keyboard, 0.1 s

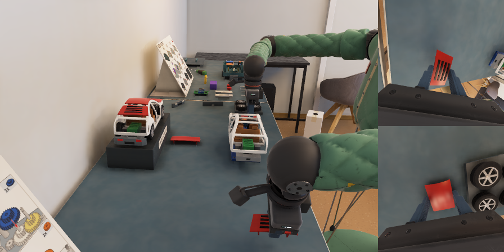R 260 465 1267, 0 100 0, 11 0 99, 56. L 175 422 527, 4 89 46, 10 -46 88, 38. Camera 1336, 0 38 93, 100 -1 0

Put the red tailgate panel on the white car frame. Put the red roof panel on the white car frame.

R> x6 L> r15 w5 x6
